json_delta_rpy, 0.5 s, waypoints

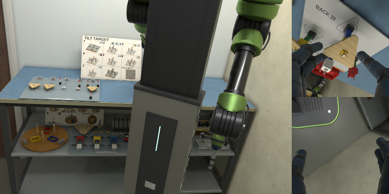R 129 -221 758, 20 0 -98, 98 0 20, 126, tips 0 -75 146, 12 74 147, -12 74 147. L 730 254 973, -30 -15 -94, 80 -58 -17, 61, tips 0 41 145, 12 -40 146, -12 -35 147. Base. Camera -960 -183 1509, 86 28 -42, 36 -93 12

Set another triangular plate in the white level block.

{"right": {"position": {"x": 0.0, "y": -0.1, "z": 0.0}, "index": {"index_x": 0.0, "index_y": -0.1, "index_z": 0.0}, "middle": {"middle_x": 0.0, "middle_y": -0.1, "middle_z": 0.0}}, "left": {"position": {"x": 3.6, "y": 3.5, "z": 14.1}, "grip": 0.51, "thumb": {"thumb_x": 0.0, "thumb_y": 0.8, "thumb_z": 0.0}, "index": {"index_x": 0.0, "index_y": 0.2, "index_z": 0.0}, "middle": {"middle_x": 0.0, "middle_y": -5.2, "middle_z": -0.3}}, "base": {"forward": 0.1, "left": -0.1, "turn_left": 0.0}}
